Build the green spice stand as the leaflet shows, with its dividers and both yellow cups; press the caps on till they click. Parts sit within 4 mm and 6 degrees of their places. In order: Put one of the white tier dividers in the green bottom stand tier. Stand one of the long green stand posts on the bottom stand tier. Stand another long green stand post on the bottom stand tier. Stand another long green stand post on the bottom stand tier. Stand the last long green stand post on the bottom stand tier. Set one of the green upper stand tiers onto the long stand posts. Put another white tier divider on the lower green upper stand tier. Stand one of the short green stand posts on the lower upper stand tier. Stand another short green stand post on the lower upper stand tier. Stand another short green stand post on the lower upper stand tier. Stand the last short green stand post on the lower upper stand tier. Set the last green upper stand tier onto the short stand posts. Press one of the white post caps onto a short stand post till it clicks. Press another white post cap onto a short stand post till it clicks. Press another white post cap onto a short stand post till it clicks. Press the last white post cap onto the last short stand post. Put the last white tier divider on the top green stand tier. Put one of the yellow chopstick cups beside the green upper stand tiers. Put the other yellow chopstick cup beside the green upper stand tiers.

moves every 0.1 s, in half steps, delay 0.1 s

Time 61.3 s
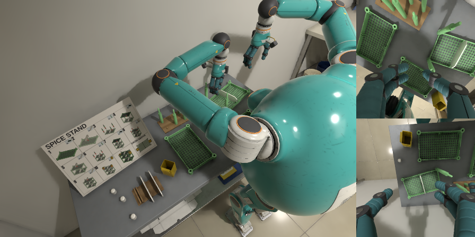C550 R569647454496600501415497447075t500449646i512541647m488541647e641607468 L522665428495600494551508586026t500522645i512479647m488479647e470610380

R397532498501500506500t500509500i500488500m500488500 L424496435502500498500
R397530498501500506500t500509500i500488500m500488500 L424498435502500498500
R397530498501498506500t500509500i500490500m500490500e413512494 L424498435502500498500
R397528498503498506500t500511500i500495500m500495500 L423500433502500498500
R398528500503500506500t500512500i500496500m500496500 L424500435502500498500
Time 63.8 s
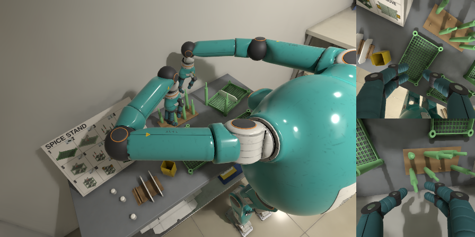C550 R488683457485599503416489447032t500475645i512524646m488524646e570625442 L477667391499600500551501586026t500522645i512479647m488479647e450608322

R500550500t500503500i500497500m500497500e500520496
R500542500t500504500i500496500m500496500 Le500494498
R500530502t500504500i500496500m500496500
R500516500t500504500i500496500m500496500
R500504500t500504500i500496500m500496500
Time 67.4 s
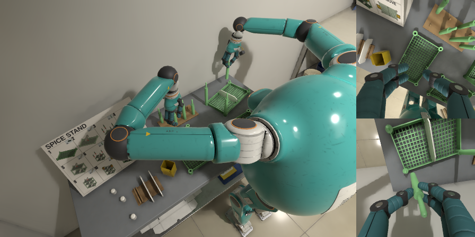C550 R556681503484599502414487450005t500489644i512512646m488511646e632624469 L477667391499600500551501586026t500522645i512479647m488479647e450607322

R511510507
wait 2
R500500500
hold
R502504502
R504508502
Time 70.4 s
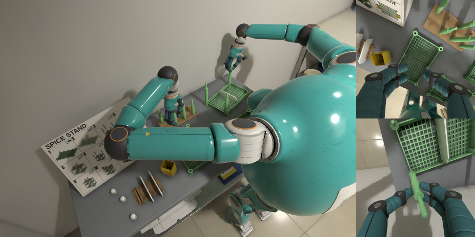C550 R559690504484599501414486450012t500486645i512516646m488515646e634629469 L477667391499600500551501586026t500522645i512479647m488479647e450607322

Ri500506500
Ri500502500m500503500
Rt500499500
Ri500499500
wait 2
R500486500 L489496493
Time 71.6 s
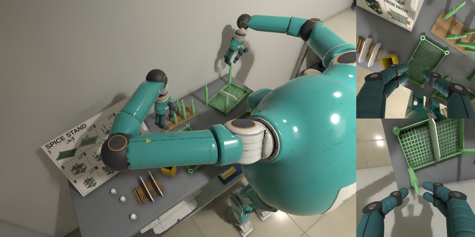C550 R558676504483599501414486451029t500477645i512522646m488523646e634623469 L466666385500600500551500586026t500522645i512479647m488479647e451604313

R457446446496518496500e472474501 L487512491
R435470430496520496500e454486500 L496504498
R424486423496518498500e442494497
R420492423496516498500e435496494
R421496425496514498500
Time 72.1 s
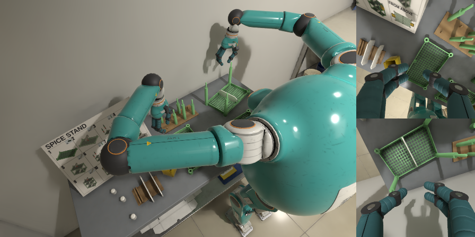C550 R541665485485599501406486469032t500475645i512524646m488524646e622616469 L464668383500600500551500586026t500522645i512479647m488479647e452604310

R421502425496514498500
R419502427498514498500
R419502427498512498500
R419504429498510500500
R419506429498512500500
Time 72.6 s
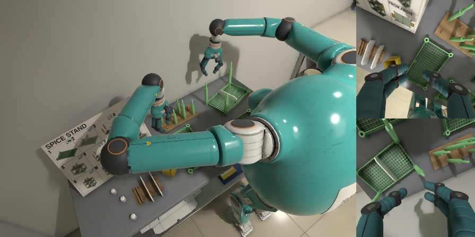C550 R518665465487599500403487481032t500475645i512524646m488524646e600617463 L464668383500600500551500586026t500522645i512479647m488479647e452604310

R417506429498512500500e418494459
R417508431498510500500e417492452
R417510429498510500500
R417512431500510500500
R422518435500510498500
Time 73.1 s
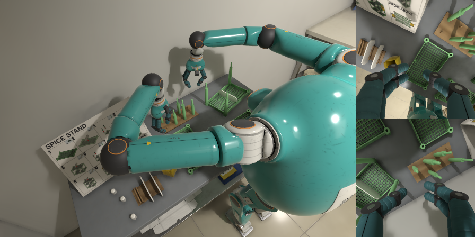C550 R495668446488599499401488491032t500475645i512524646m488524646e576616449 L464668383500600500551500586026t500522645i512479647m488479647e452604310

R430524442500508500500
R452526460500506500500
R474524480
R489514493
R498506498500500502500
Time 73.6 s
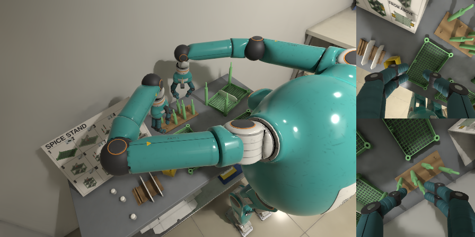C550 R484674437489599500401489496032t500475645i512524646m488524646e564619436 L464668383500600500551500586026t500522645i512479647m488479647e452604310

hold
hold
R500512500
R500528500
R500544500
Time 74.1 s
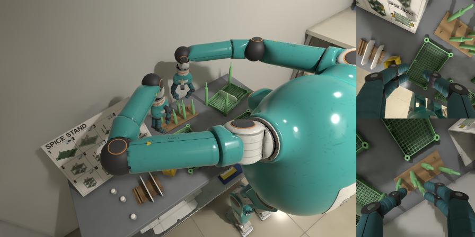C550 R484677437488599500401488496032t500475645i512524646m488524646e565621436 L464668383500600500551500586026t500522645i512479647m488479647e452604310

R498552500
R500554500
R500552500t500504500i500496500m500497500
R500542500i500495500m500496500
R500532500t500504500
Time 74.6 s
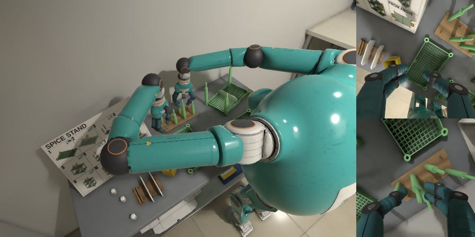C550 R483691437488599500401488496027t500478645i512521646m488522646e564628435 L464668383500600500551500586026t500522645i512479647m488479647e452604310

R500518500t500504500i500495500m500496500
Rt500504500i500495500m500496500
Rt500504500i500495500m500496500
R500500500t500504500i500495500m500496500
Rt500504500i500495500m500496500
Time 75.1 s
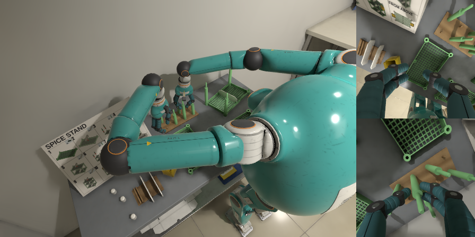C550 R483693437488599500401488496015t500483645i512515647m488517646e564630434 L464668383500600500551500586026t500522645i512479647m488479647e452604310

Rt500504500i500495500m500496500
Rt500499500i500500499m500496500
Ri500500499m500496500
Rm500496501
Rm500496500
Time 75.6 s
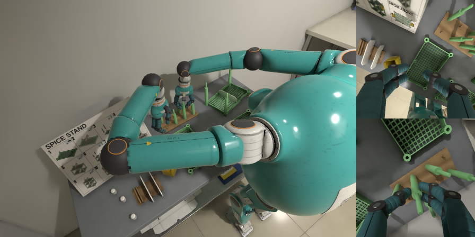C550 R484693437488599500401488496012t500483645i512514646m488512646e564630434 L464668383500600500551500586026t500522645i512479647m488479647e452604310

Rm500495500
Rm500494500
R500498500t500505498i500497499m500497498
R500484500t500512495i500492497m500493496e500484504
R502468498t500516494i500490496m500491495e503476510
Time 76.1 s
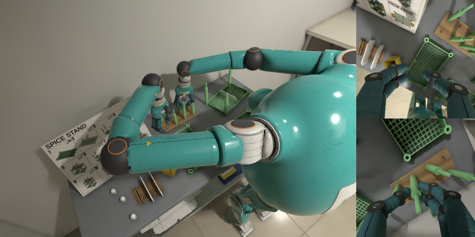C550 R484692437488599500401488496008t500485645i512513646m488507646e565628435 L464668383500600500551500586026t500522645i512479647m488479647e452604310

R511456493t500516493i500488495m500489495e512476523
R527450485498500500500t500518492i500485494m500487494e526476540
R554446481t500518491i500484493m500486493
R581452480498502498500t500521489i500481492m500485492
R598464493t500524487i500479490m500483491
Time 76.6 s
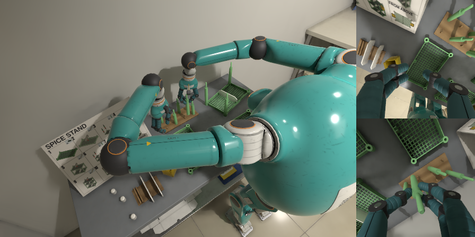C550 R495678433488599499401488497005t500487644i512512646m488506645e575622447 L464668383500600500551500586026t500522645i512479647m488479647e452604310

R603474510t500526485i500477489m500481490
R603482528496502498500i500476488m500485492
R602490543t500526485i500475488m500486493
R599496553i500472486m500493497e599498549
R596500559498502498500e598496539
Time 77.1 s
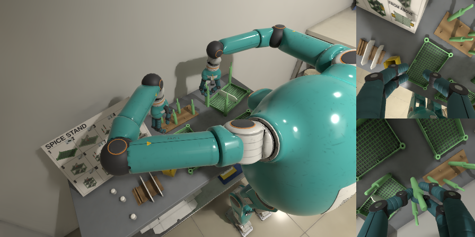C550 R523674441488599498401488498000t500489643i512514646m488498642e600622464 L464668383500600500551500586026t500522645i512479647m488479647e452604310

R592504562t500523487i500473486m500495498
R592504564498500498500t500520489i500475487m500498499
R591506566498500498500t500518491i500477489m500500501
R589506566498502498500t500517492m500501501
R588506564
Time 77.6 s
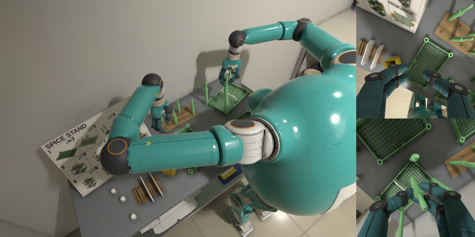C550 R546675456489599497401488499000t500489643i512514646m488499643e623622469 L464668383500600500551500586026t500522645i512479647m488479647e452604310

R590506564
R592508562500500498500e592486491
R592510560e587484486
R589516554498502498500m500502501
R583522546
